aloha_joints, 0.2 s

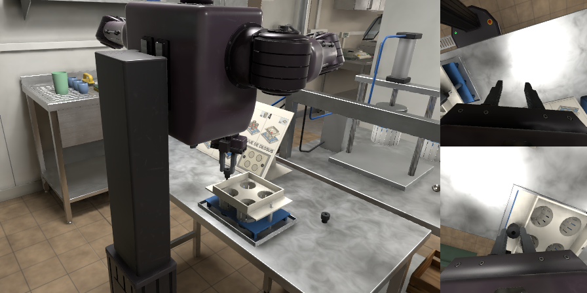R joints 89 -16 -115 93 -65 -3 -6, 283 127 991, 0 0 -100, 42 -91 0, 26. L joints 85 89 -111 132 -70 -17 109, 281 334 1018, 0 0 -100, 34 94 0, 45. Torso joints 908. Base. Camera -412 -619 1501, 61 69 -39, 76 -65 4
[1.480, 1.561, -1.937, 2.301, -1.220, -0.304, 1.909, 0.41, 1.554, -0.280, -2.008, 1.629, -1.139, -0.044, -0.101, 0.23, 0.908, 0.000, 0.000, 0.000]

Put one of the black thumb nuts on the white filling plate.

[1.480, 1.560, -1.937, 2.301, -1.219, -0.305, 1.909, 0.41, 1.546, -0.277, -2.004, 1.631, -1.146, -0.051, -0.101, 0.00, 0.908, 0.000, 0.000, 0.000]
